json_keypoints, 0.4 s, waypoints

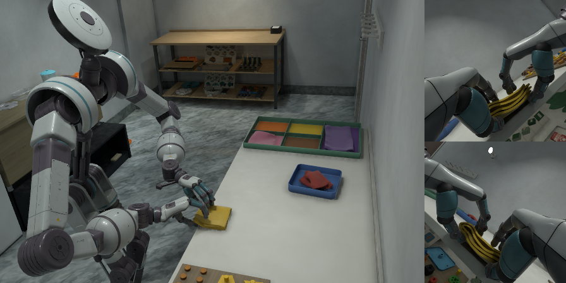R 466 -90 37, 65 27 -71, 65 27 71, 38, tips 22 23 153, 30 82 154, 6 82 154. L 471 -6 36, 60 -37 -71, -60 38 -71, 27, tips 22 -35 153, 30 -82 154, 6 -82 154. Base. Camera 842 -1306 1024, -21 87 -45, 98 20 -7
{"right": {"points": [387.8, -121.8, 121.9, 447.2, -97.7, 16.4, 485.3, -82.0, 57.5], "thumb": [21.8, 23.3, 153.1], "index": [29.7, 81.6, 154.3], "middle": [5.8, 82.2, 154.0]}, "left": {"points": [399.4, 39.3, 121.3, 457.1, 3.3, 19.7, 485.3, -14.4, 52.9], "thumb": [21.8, -34.5, 152.9], "index": [30.0, -81.6, 154.3], "middle": [5.7, -82.3, 154.4]}, "base": [0.0, 0.0, 0.000]}

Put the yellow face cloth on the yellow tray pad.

{"right": {"points": [382.8, -123.9, 116.3, 444.9, -98.8, 13.6, 477.8, -85.1, 49.1], "thumb": [21.7, 23.8, 152.9], "index": [29.7, 74.7, 154.3], "middle": [5.8, 74.2, 154.0]}, "left": {"points": [395.9, 42.1, 116.0, 458.6, 2.9, 20.4, 476.7, -8.4, 41.6], "thumb": [21.8, -43.3, 153.0], "index": [30.0, -75.0, 154.4], "middle": [5.7, -73.7, 154.4]}, "base": [0.0, -0.1, 0.000]}
